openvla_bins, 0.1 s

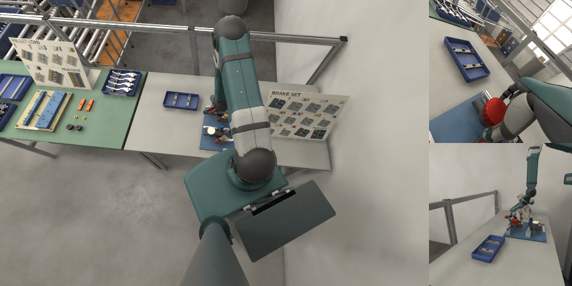R -1 -211 1034, 0 37 93, -20 -91 37, 46, tips 15 5 125, 15 88 126, 6 43 74. Base. Head -25 68. Camera 1002, 0 -37 -93

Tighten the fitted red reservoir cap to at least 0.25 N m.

128 128 128 128 128 128 104 128 129 128 128 126 128 128 128 128 128 128 128 128 128
